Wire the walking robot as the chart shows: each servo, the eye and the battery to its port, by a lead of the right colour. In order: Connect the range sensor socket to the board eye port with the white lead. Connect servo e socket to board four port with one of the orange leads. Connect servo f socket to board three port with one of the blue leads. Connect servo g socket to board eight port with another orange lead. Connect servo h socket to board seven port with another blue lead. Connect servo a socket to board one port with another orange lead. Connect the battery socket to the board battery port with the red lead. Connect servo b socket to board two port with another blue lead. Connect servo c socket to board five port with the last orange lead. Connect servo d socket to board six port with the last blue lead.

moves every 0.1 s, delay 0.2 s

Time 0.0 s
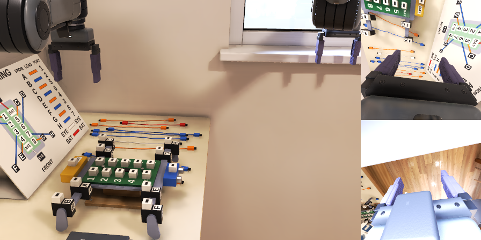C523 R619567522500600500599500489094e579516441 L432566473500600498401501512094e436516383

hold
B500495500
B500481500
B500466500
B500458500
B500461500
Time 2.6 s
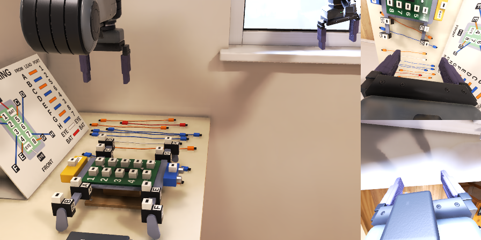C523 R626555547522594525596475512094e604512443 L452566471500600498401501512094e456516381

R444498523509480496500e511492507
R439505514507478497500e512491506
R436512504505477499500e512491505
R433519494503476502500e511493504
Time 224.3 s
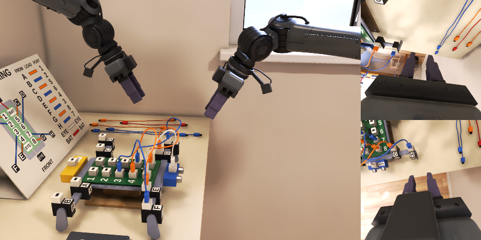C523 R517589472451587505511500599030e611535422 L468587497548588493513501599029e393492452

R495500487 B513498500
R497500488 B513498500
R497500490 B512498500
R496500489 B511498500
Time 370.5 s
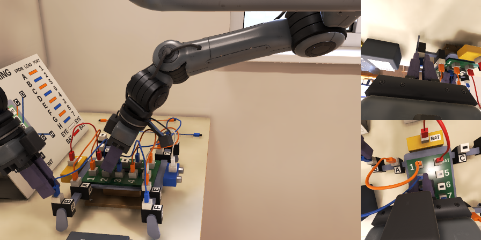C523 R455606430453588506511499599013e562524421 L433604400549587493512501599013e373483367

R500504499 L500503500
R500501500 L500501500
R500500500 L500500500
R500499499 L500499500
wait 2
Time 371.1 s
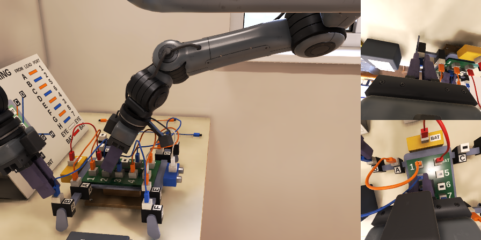C523 R455606430453588505511500599013e561524421 L433604400548588493512501599013e373483367

R500498499
L500500500
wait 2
R500499500 L500501500
R500500500499500500515 L500501500500500499514
R500501500499500500512 L500501500500500500512
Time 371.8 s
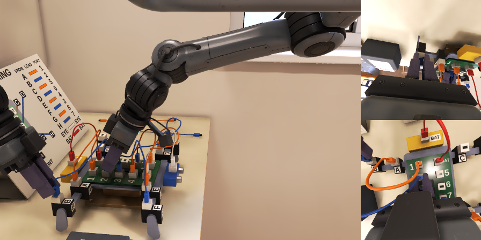C523 R455606430453588506511499599013e561524421 L433604400547588494512501599013e373483367

hold
hold
hold
hold
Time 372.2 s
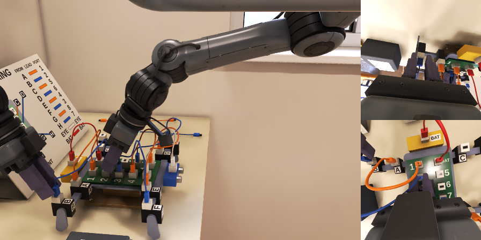C523 R455606430453588505511500599015e561524421 L433604400548588494512501599027e373483367

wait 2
R502498499 L498497500
R504495499 L497494500
R507491500 L495489501
R509488499 L493485501
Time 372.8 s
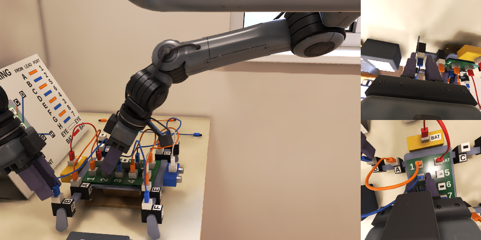C523 R455606430453588505511500599025e561524421 L433603400547588493512501599025e373483367

R511487499 L492483501
R511487498 L492483501
R510486499 L493484501
R509486499e511495507 L493484502
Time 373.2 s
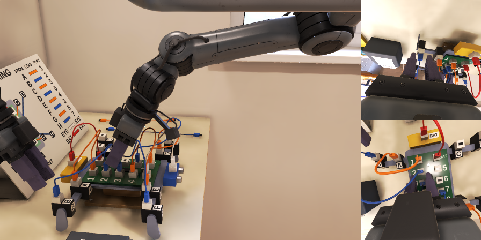C523 R459601429453588505511500599025e566523423 L430597400547588494512501599025e372479363

R510487499 L493483502
R509488499 L493484503
R506491499 L495488503
R503494499 L497492501
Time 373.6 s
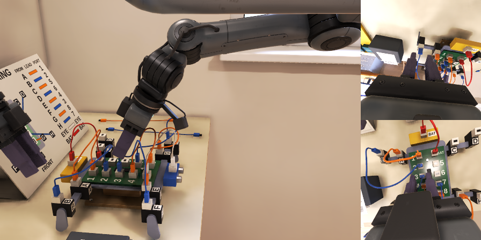C523 R464595429453588505511500599025e572522425 L427590401547588494512501599025e372475358

R502497499 L499496500
R501499500
hold
hold
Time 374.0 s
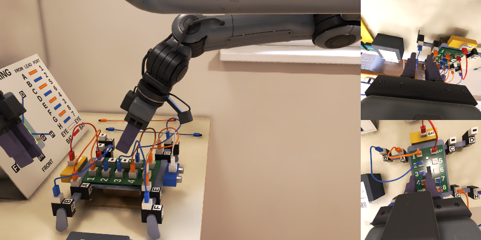C523 R466592428453588505511500599025e574521426 L425586402547588494512501599025e371473356

R500496500 L500497502
R502492500 L501492504
R505485501 L501485508
R507480501 L502480511
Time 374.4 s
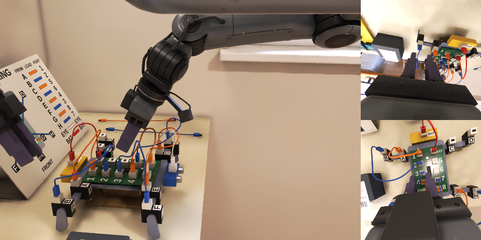C523 R466591428453588505511500599025e574521426 L425585402548588493512501599025e371473356

R510477502 L502479516
R513477502 L502481518
R517478504e516488507 L503486520
R520479505 L502492520500498499500
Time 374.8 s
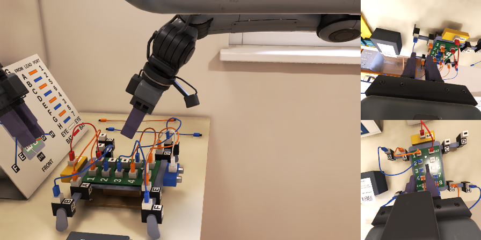C523 R470582429453588505511500599025e577518428 L426577408547588494512501599025e371472356

R523484508500499500500 L503497522500497499500
R524490509500499501503 L503499524500497500500
R524495511500497501500 L504499526501497500500
R523498512500495501505 L504498527500496500500
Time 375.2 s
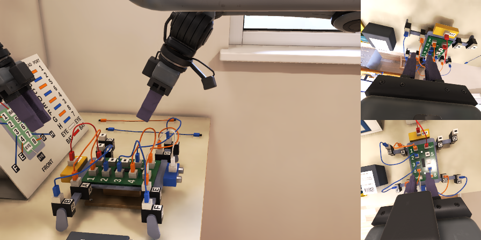C523 R479574432453588505510500600025e585514431 L427573417548587495509501600025e372473360

R522500514500495501500 L505498528500496500500
R522501515500495501503 L506499529500496500500
R522501515500495501500 L506499528501496500500
R520502515500496501500 L505499526501497500500e504503519
